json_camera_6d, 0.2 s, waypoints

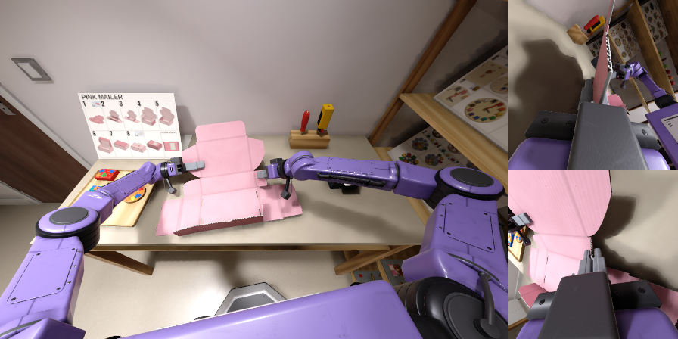R 29 21 693, -60 15 79, 79 -7 61, 7. L -220 -21 713, 98 -17 14, 15 6 -99, 7. Base. Camera 618, 0 -64 -77
{"right": {"position": [0.029, 0.021, 0.693], "rotation": [-0.144, -0.986, 0.079, 0.790, -0.067, 0.610], "gripper": 0.007}, "left": {"position": [-0.220, -0.021, 0.713], "rotation": [-0.160, -0.983, -0.087, 0.153, 0.063, -0.986], "gripper": 0.007}, "base": [0.000, 0.000, 0.000]}

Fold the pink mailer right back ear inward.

{"right": {"position": [0.021, 0.021, 0.695], "rotation": [-0.153, -0.986, 0.068, 0.911, -0.114, 0.396], "gripper": 0.000}, "left": {"position": [-0.220, -0.021, 0.714], "rotation": [-0.170, -0.981, -0.090, 0.145, 0.066, -0.987], "gripper": 0.000}, "base": [0.000, 0.000, -0.001]}
